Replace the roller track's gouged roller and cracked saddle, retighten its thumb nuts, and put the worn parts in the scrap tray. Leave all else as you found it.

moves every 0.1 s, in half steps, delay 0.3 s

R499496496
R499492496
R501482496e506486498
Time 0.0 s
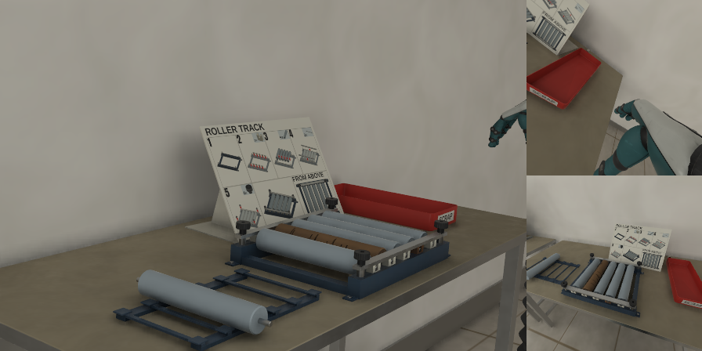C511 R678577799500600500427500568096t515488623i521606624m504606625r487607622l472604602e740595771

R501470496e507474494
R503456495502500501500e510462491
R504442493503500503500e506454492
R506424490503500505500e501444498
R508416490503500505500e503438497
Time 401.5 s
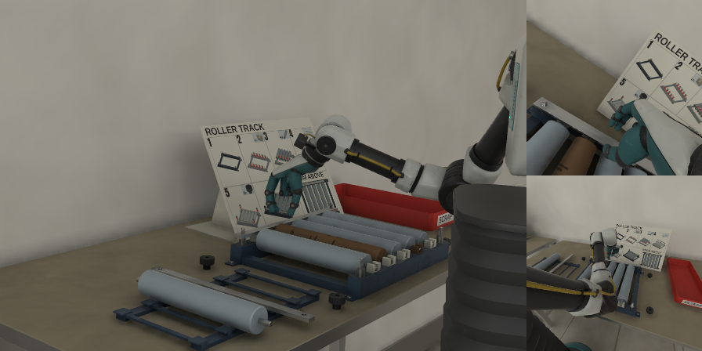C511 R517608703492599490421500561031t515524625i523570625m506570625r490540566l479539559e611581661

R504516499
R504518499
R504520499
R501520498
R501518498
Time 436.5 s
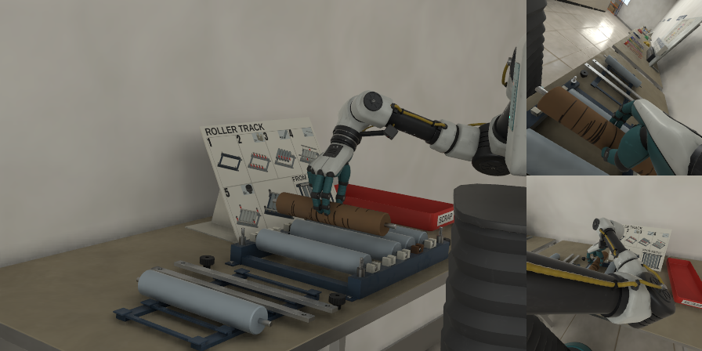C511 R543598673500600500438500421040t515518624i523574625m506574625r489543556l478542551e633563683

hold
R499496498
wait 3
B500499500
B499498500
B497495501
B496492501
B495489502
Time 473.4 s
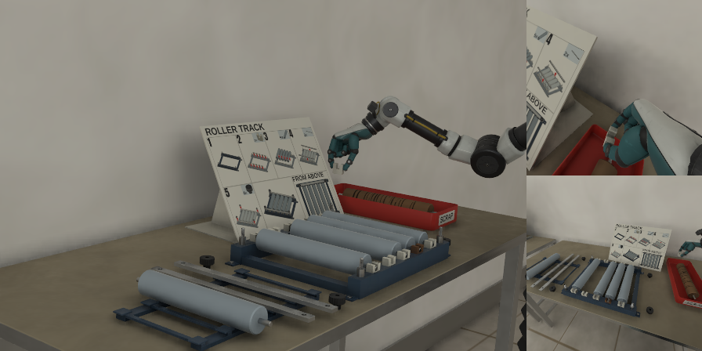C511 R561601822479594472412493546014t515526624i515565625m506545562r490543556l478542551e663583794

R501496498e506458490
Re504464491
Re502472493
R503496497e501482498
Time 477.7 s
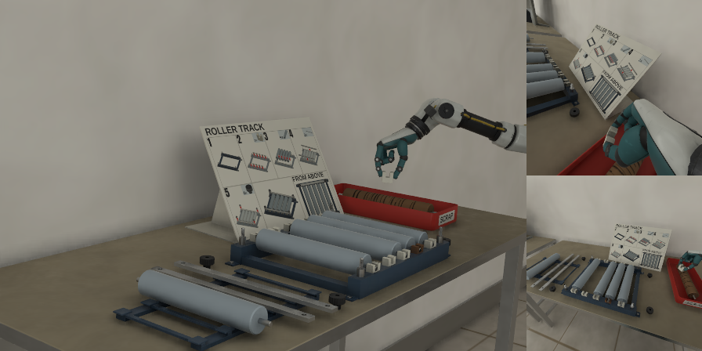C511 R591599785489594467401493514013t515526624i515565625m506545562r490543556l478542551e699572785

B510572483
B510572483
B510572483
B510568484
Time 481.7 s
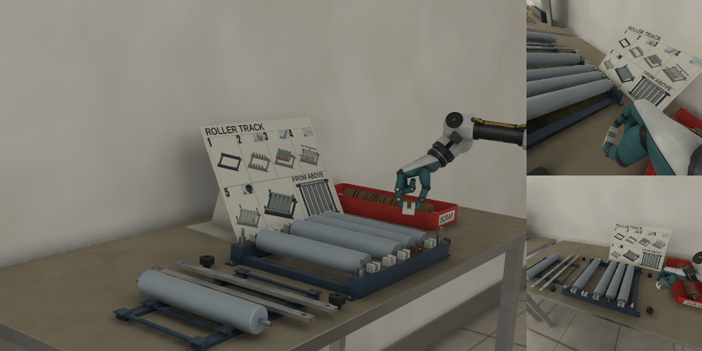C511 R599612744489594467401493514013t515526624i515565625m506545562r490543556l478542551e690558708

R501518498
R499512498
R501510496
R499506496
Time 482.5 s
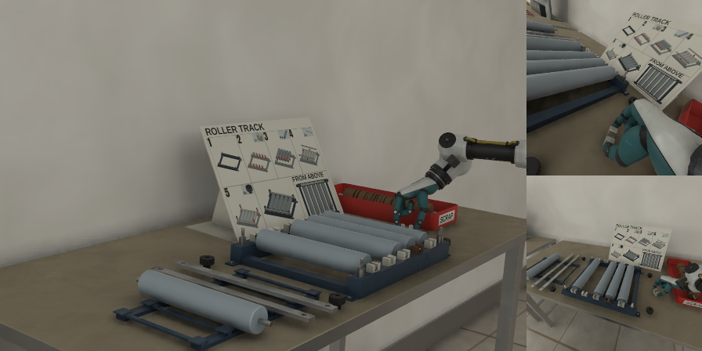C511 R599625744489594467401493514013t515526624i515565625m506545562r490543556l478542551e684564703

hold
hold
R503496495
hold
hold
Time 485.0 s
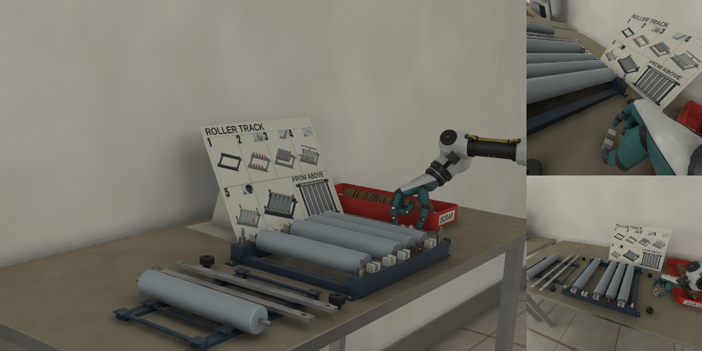C511 R599622744489594467401493514027t514517624i515576626m506544574r490540565l479539559e685563704

R501472496
hold
hold
hold
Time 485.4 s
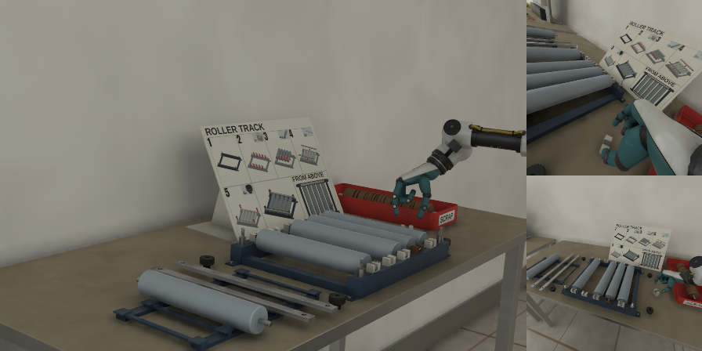C511 R599615744489594467401493514027t514517624i515576626m506544574r490540566l479539560e689560707

hold
Rt501497501i501504501m500500505
Rt500489502i501514501m499503521
Rt500479500i505521500m498525542
Rt500476498i508521498m499549543
Rt501482497i507516497m501550528
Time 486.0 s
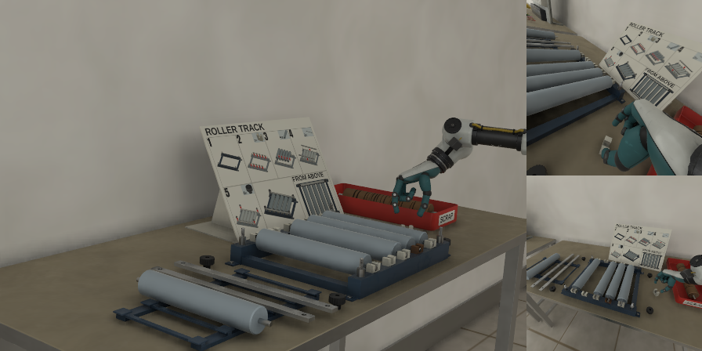C511 R599614744489594467401493514028t515516625i515577626m506544575r490540566l479539560e690559707

Ri504509498m502536508
Rm501520501
hold
hold
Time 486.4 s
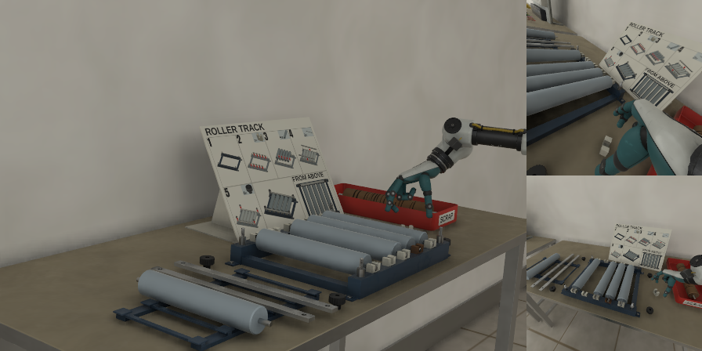C511 R599614744489594467401493514087t515491624i522602625m505586625r490540566l479539560e690559707

hold
R493484489504492499500t500517501i500484501m500488499
R484472479507486496500
R471456468512476493500t499514501i500487500m500488500
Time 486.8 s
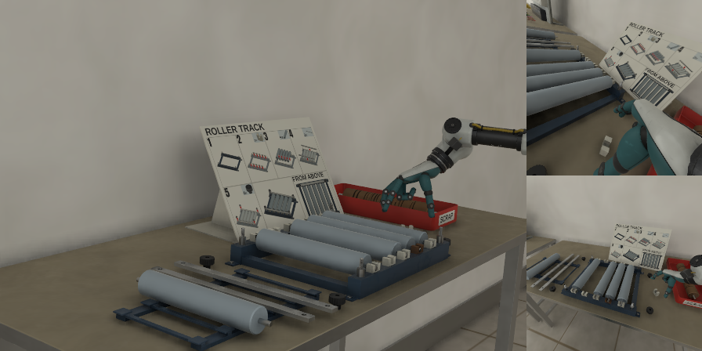C511 R599614744489594467401493514096t515488623i524606624m506606626r490540566l479539560e690559707

R464450460514470492500t499513500i500489500m500487501
R458450453517464493500t500507500i500488500m500488500
R457458449515462494500t500506500i500490500m500488500
R456470445514462498500t500504500m500495500
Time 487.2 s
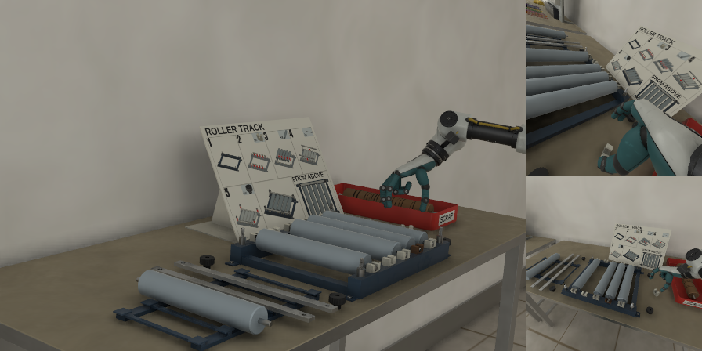C511 R596609740495596471400496503070t515505624i524589625m506593625r490540566l479539560e687560707

R455480442511462503500m500495500
R457488439512462505500t500503500
R456490437510460506500t500501500i500498500m500498500
R456492435510460506500t501508499i500495499m500496499r500500498l500500499
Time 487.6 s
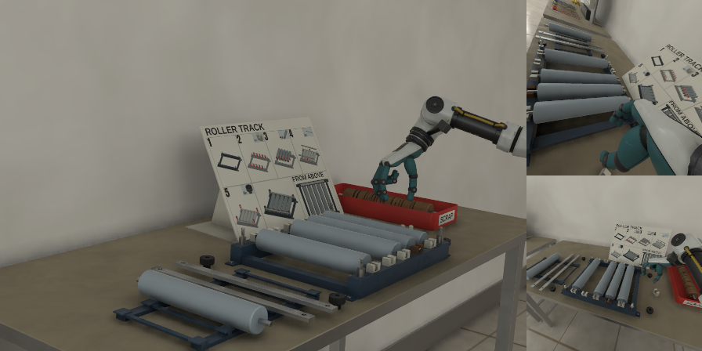C511 R588602731504598481402499478050t515513624i523578625m506580625r490540566l479539560e676563703

R456492437510460506500t500504500i500498500m500498500r500500499l501500500
R459492439512462505500t500499500i500502500m501500500r500500501
R459490439512462507500t500497500r500500501l500500501
R458492437510460508500
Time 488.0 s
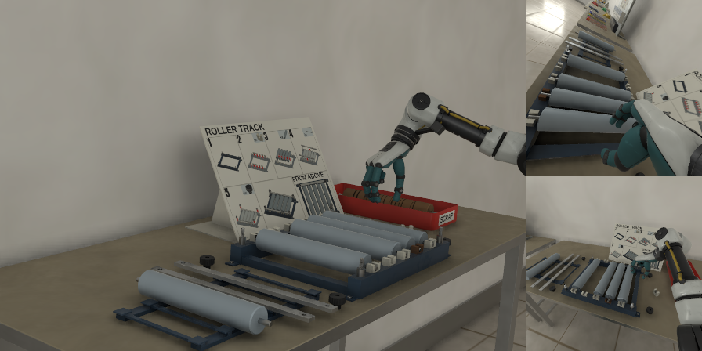C511 R579601720504599488412498453041t515519624i523574625m506576625r490540565l479539559e664567697

R459496439510462506500m500501500
R459512441507468504500
R460526444507474502500
R469536454502484501500
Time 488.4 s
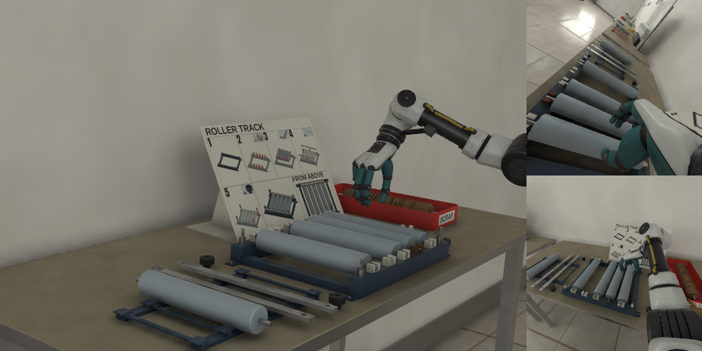C511 R571600709501600496427498432045t515517624i524577625m507577625r490540566l479539560e653569689

R479534466502492501500
R489522482
hold
R501498498500500500500
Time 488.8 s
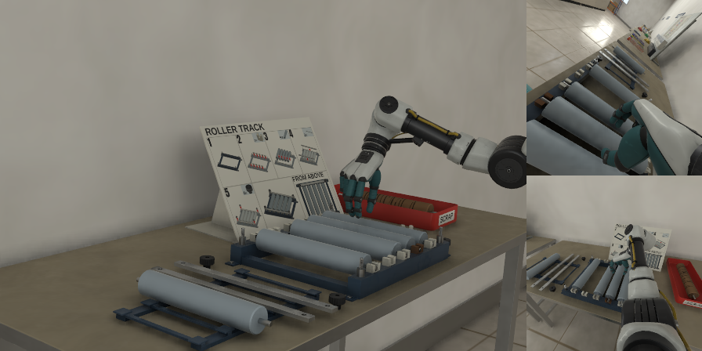C511 R563606700500600500438500422045t515517624i524577625m507577625r490540566l479539560e643569680

hold
hold
hold
R501508498499500502500
R503518497497500503500
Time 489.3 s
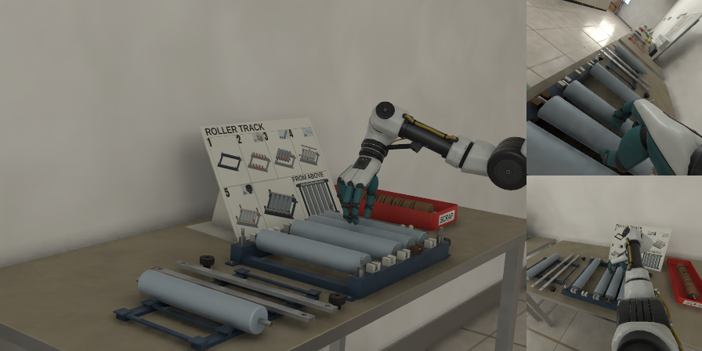C511 R562608698500600500438500421045t515517624i524577625m507577625r490540566l479539560e642569678

R503528497495500503500
R503526497495500503500
R503522497497500503500
R501516498
R501512498
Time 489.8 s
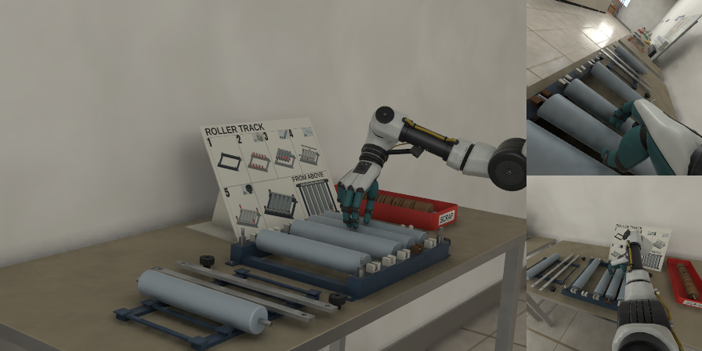C511 R562612698499600498439498421045t515517624i524577625m507577625r490540566l479539560e642570678

R501510498
R501510498
R501514496
R501516496
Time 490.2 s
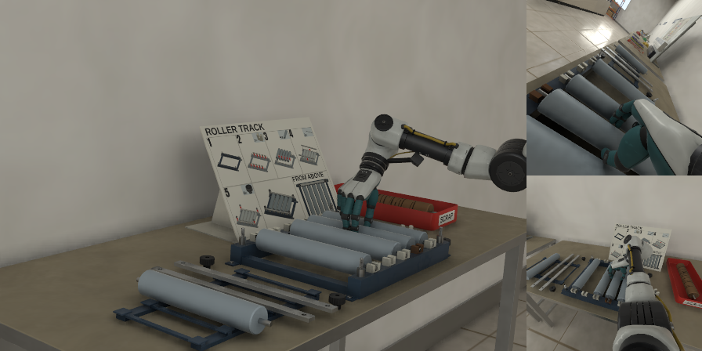C511 R563616698497600496439496421045t515517624i524577625m507576625r490540566l479539560e643570678

R501520496m499503501
R501520496
Rt499500501m499504502
Rm499505502
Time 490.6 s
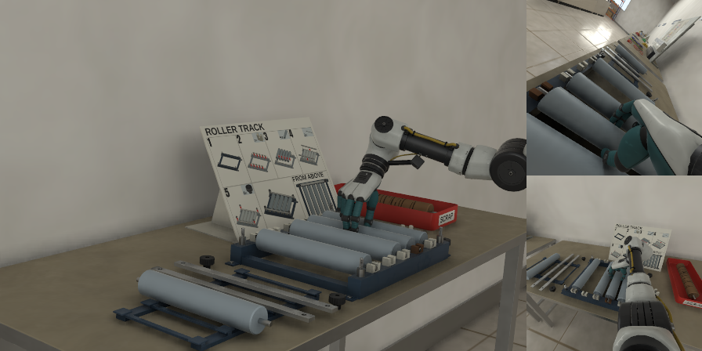C511 R562617698496600496439494421044t515516624i524577625m507575624r490540566l479539560e643570678

hold
Rt500501500m499506502
hold
Rm499506502
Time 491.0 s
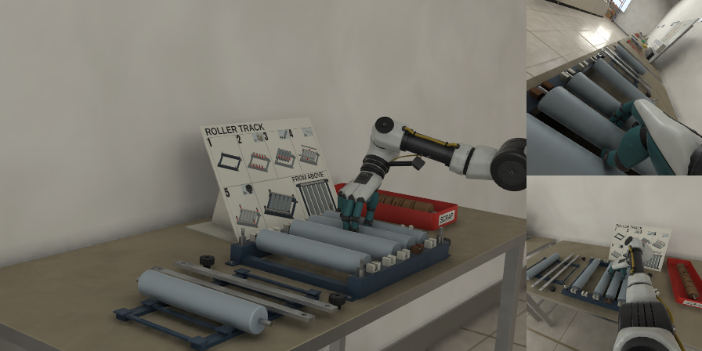C511 R563617698495600496439493421045t515516625i524577625m506575625r490540566l479539560e643570679

hold
Rt500501499i500496500m500502500
Rm500501500
Rt500502500i500501500m499500500
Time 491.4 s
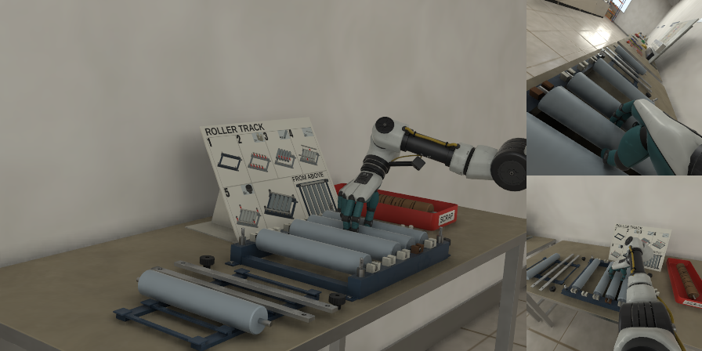C511 R563617698495600495439493421045t515517625i524578625m506576625r490540566l479539560e643570679

Rt501515498i499495499m499495499r500500499l500500498
Rt502529494i499488498m499489497r500500497l501500497
Rt503538489i499483497m499484495
Rt503537488r500500497l501501497
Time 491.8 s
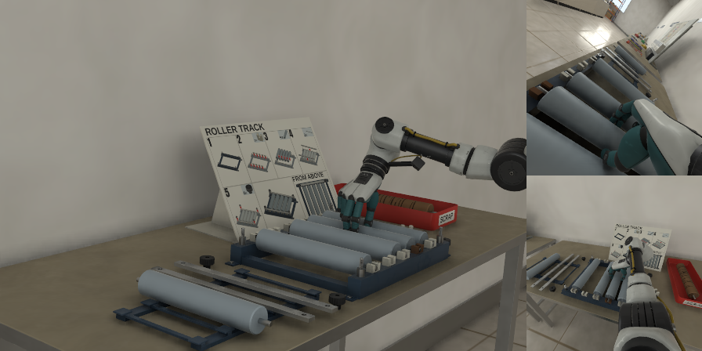C511 R562617698495600495439493421044t515516624i524576625m507574625r490540566l479539560e643570679

Rr500500497
R500514494l500500498
R500510494r500500497l500500498
R500504494
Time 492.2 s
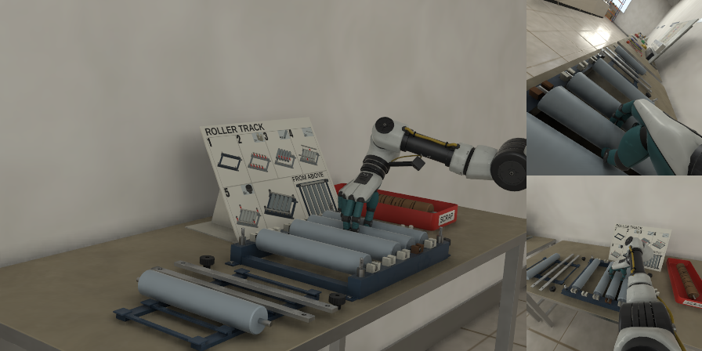C511 R563617698495600495439493421041t515518624i524575625m507574625r490540563l479539557e643570679

R498498494r500501497l500501498
R498490494
R498484494
R498478494r500501498l500501498
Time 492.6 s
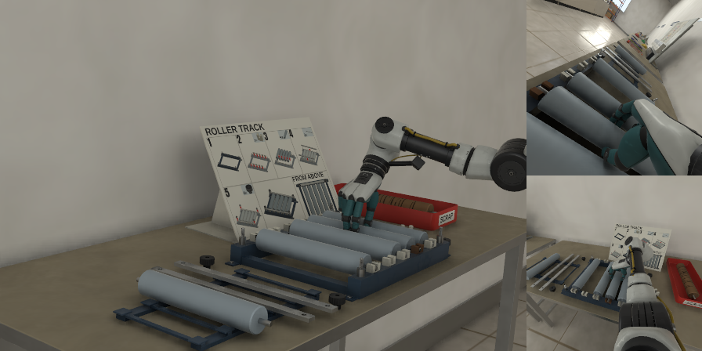C511 R563617698495600495439494421041t515519624i524575625m507575625r490540560l479540554e643570679

R501474496
R501474498
R504476499
R504480499i498483496m499482494r500501499
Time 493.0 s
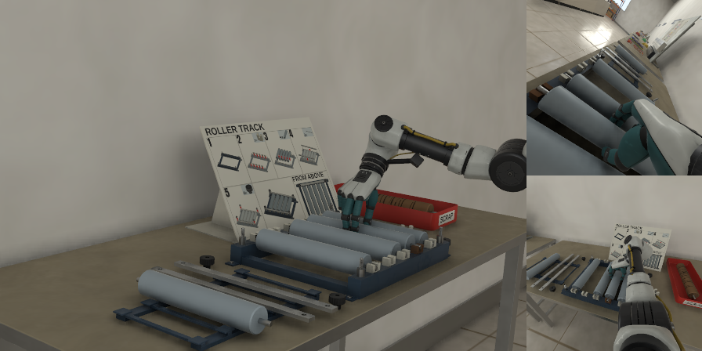C511 R562616698497600496439495421041t515519624i524576625m506576625r490541558l478541552e643570678

R502480499
R501486498
hold
hold
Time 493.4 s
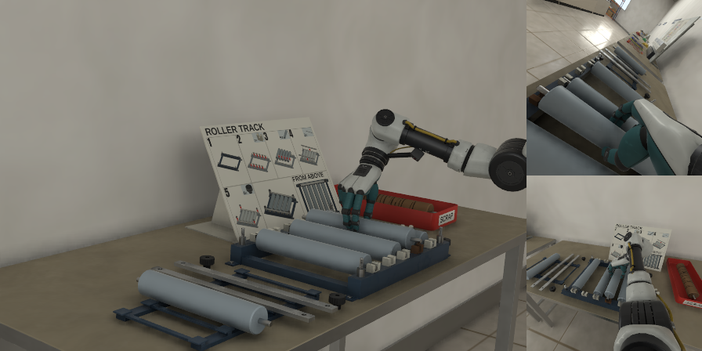C511 R562612698497600496439496421041t515519624i524576625m506576625r490542556l478542551e643570679

hold
R501486498
R501476498
R501462498
R501454498
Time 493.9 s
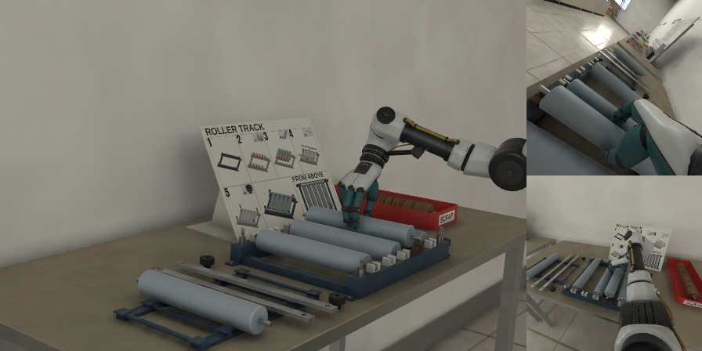C511 R562611698497600496439496421041t515519624i523576625m506576625r490543556l478542551e643570679

R498454494
R494460487
R487474476
R481484468
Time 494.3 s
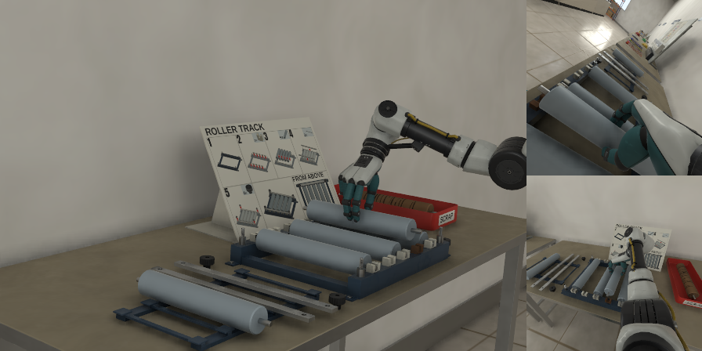C511 R562606698497600497439496421041t515519624i523576625m506576625r490543556l478542551e643569680

R476492463
R473494462
R473494460
R473494460
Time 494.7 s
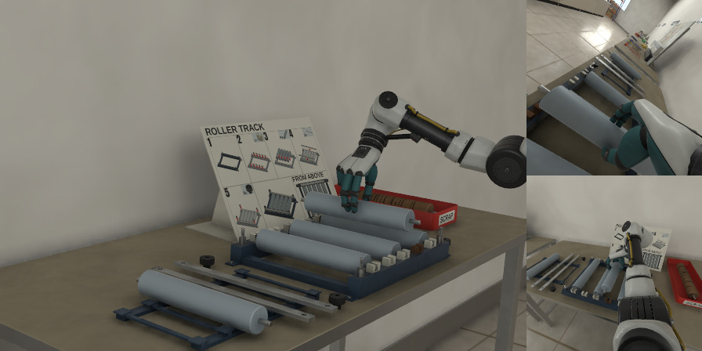C511 R560601695497600496439496421041t515519624i523576625m506576625r490543556l478542551e641569678

R475494461t502534489
R475492461
R475492461
R476494463
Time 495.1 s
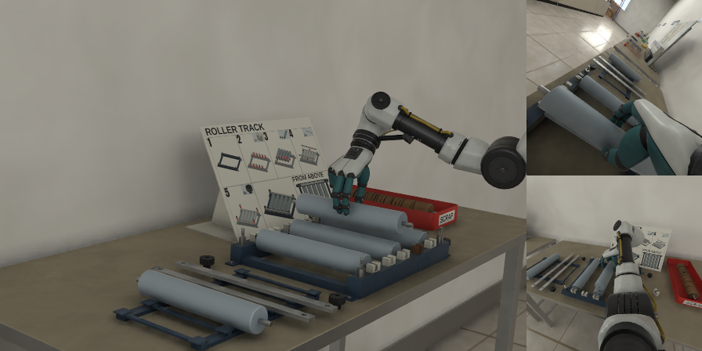C511 R555601688498600496439496421041t515519624i523576625m506576625r490543556l478542551e636568673

R475496461
R476494463
R476496463
R479500466
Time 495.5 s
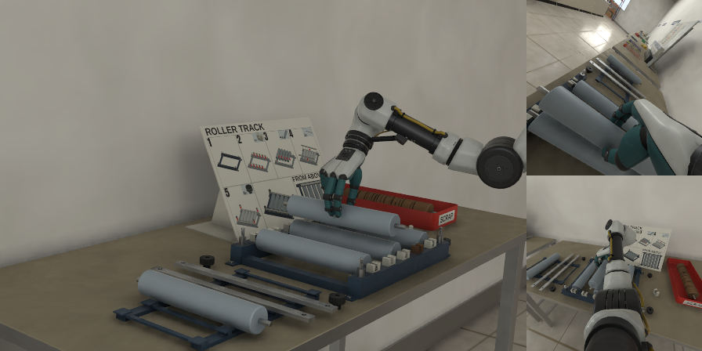C511 R549601681498600496439496421041t515519624i523576625m506576625r490543556l478542551e632567668

R485510473
R491520482
R495530491
R501536496
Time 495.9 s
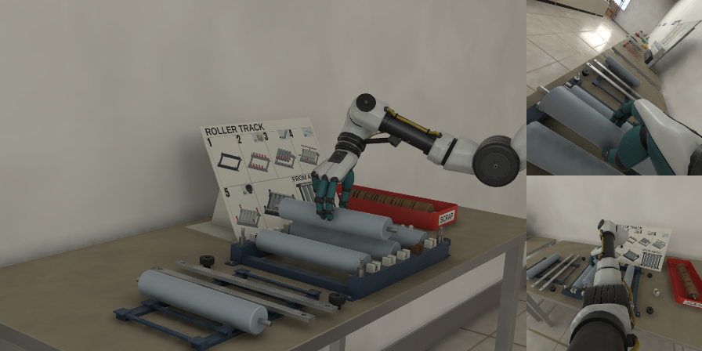C511 R545602675498600496439496421041t515519624i523576625m506576625r490543556l478542551e628566663

R501532498
R503522497
R501508498
hold
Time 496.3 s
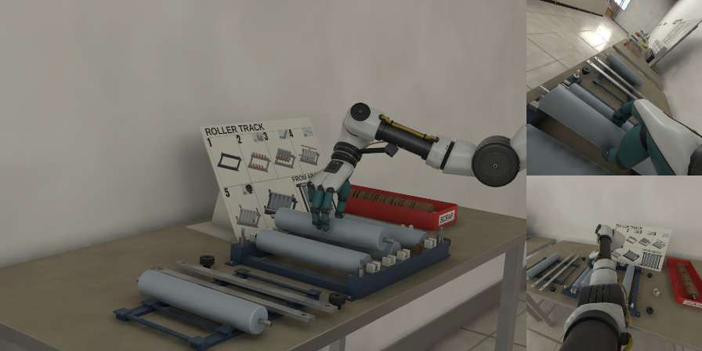C511 R543608673498600496439496421041t515519624i523576625m506576625r490543556l478542551e628566661

hold
hold
hold
R501500498
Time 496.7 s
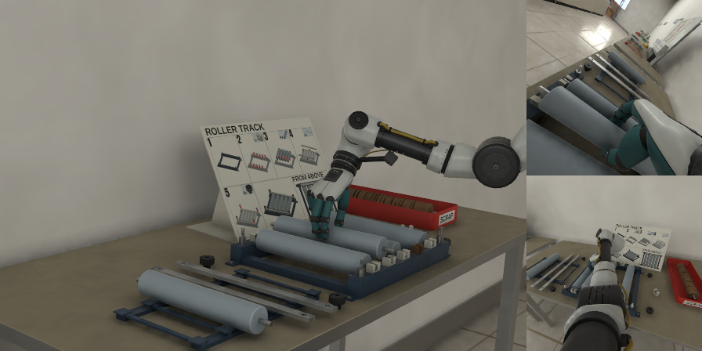C511 R543611673498600496439496421041t515519624i523576625m506576625r490543556l478542551e628566661

R501506498
R501510498
R501508498
R501508498
R501508498
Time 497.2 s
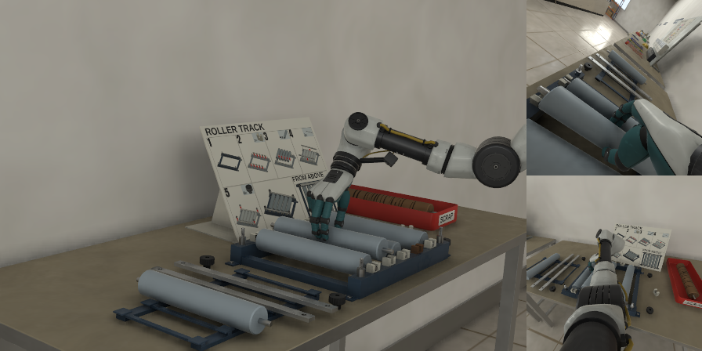C511 R543613673498600496439496421041t515519624i523576625m506576625r490543556l478542551e628566661

R501508498
R501506498
R501504498
hold
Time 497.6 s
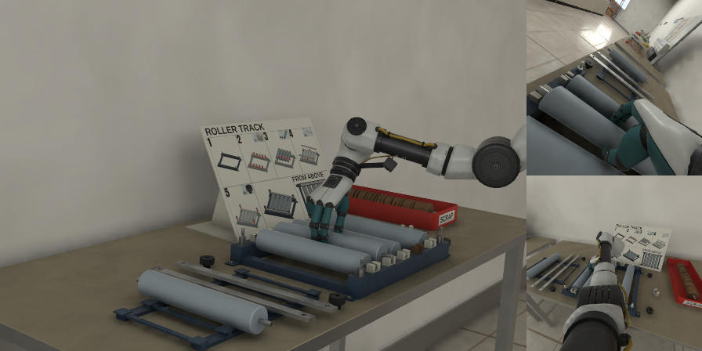C511 R543615673498600496439496421041t515519624i523576625m506576625r490543556l478542551e628566661

hold
hold
R501498496t501518496i499492498m500491497
Rt500501500i500500501m499500500
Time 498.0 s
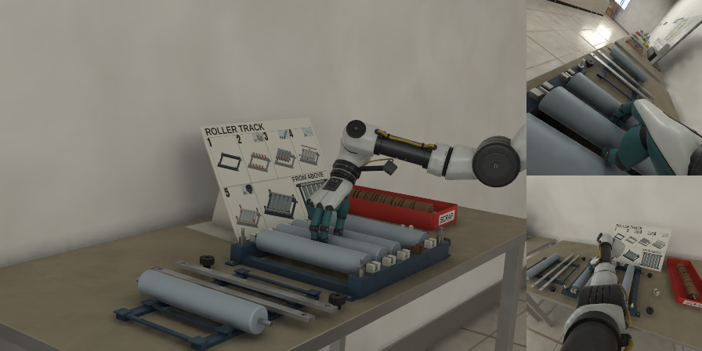C511 R543617673497600496439495421041t514519624i523575625m506575625r490543556l478542551e628566661

Rt500498500i500502500m500502500
Rt500497500i500504500m500505500
R501498496t500497500i500505500m500506500
Rt500497500i500502500
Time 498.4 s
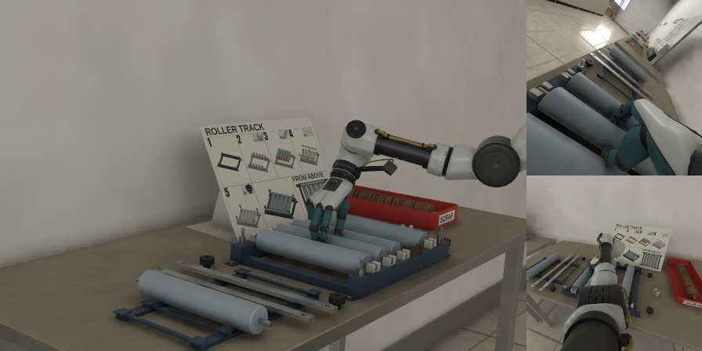C511 R543617673497600496439495421043t514517625i523576626m506575625r490543556l478542551e628566661

Ri500499500m500506501
Rt500497500m500507501
R503498495t500496500i500499500m500508501
R503496495
